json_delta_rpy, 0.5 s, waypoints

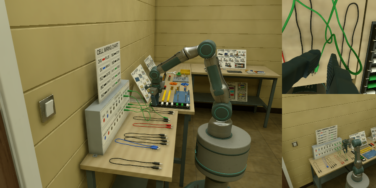R 493 -68 115, 0 -18 -98, -16 -97 18, 19. Base. Camera 125 1365 716, 30 -89 -34, -95 -32 0

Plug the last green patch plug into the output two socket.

{"arm": {"position": {"x": -43.1, "y": 9.6, "z": -50.9}, "rotation": {"roll": 3.1, "pitch": 4.8, "yaw": -4.9}}, "base": {"forward": -0.1, "left": 0.0, "turn_left": 0.0}}
